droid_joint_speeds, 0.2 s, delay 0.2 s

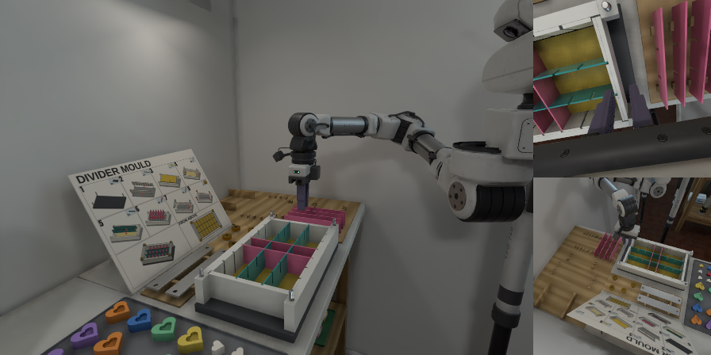R joints 69 107 -77 118 -69 93 51, 646 -46 122, 0 0 -100, 0 -100 0, 20. Torso joints 580. Base. Camera 401 711 397, 42 -88 -24, -91 -42 -3

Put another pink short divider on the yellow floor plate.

[0.32, -0.08, -0.02, -0.18, -0.10, 0.08, -0.50, 0.82, 0.000, 0.000, 0.000, 0.00]
